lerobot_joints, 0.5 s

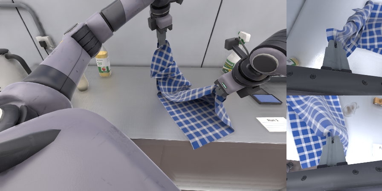R joints 105 -4 -94 70 -99 63 11, 538 129 182, 50 34 -80, 84 -43 34, 3. L joints 105 50 -74 70 -109 100 -7, 573 433 277, 40 19 -90, -30 -90 -32, 3. Torso joints 384. Head 47 38. Camera 117 63 422, 54 58 -61, 73 -68 0
{"right_j1.pos": 105.3, "right_j2.pos": -3.8, "right_j3.pos": -93.9, "right_j4.pos": 70.4, "right_j5.pos": -99.3, "right_j6.pos": 63.1, "right_j7.pos": 11.2, "right_grip.pos": 3, "left_j1.pos": 104.9, "left_j2.pos": 49.9, "left_j3.pos": -73.6, "left_j4.pos": 69.8, "left_j5.pos": -109.3, "left_j6.pos": 100.0, "left_j7.pos": -7.1, "left_grip.pos": 3, "t1.pos": 384.4, "pan.pos": 47.1, "tilt.pos": 37.8}

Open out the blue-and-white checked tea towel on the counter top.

{"right_j1.pos": 110.5, "right_j2.pos": 0.6, "right_j3.pos": -91.8, "right_j4.pos": 71.6, "right_j5.pos": -105.9, "right_j6.pos": 55.6, "right_j7.pos": 2.4, "right_grip.pos": 5, "left_j1.pos": 110.3, "left_j2.pos": 53.7, "left_j3.pos": -74.7, "left_j4.pos": 68.4, "left_j5.pos": -116.6, "left_j6.pos": 92.1, "left_j7.pos": -30.9, "left_grip.pos": 6, "t1.pos": 384.4, "pan.pos": 47.1, "tilt.pos": 37.8}
